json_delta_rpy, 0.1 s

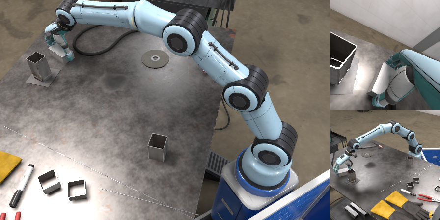R 1010 490 888, 0 0 -100, 94 35 0, 88, tips 19 1 149, 25 107 149, 5 107 149, -15 101 145, -33 104 130. Camera -90 616 1723, 56 -32 -76, -49 -87 0

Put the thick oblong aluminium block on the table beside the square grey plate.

{"arm": {"position": {"x": 0.1, "y": 0.1, "z": -2.2}, "grip": 0.65}}
